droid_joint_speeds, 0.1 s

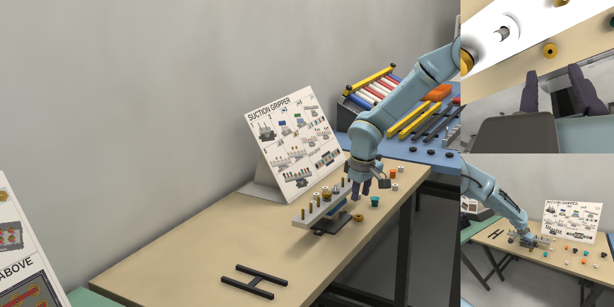R joints 12 29 10 110 -22 39 10, 560 -41 87, 15 -4 -99, -23 -97 0, 38. Torso joints 498. Base. Camera 28 1241 715, 56 -76 -34, -81 -58 -5

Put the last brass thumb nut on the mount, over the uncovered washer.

[0.47, 0.10, 0.47, 0.15, -0.12, -0.26, -1.14, 0.47, 0.000, 0.000, 0.000, 0.00]
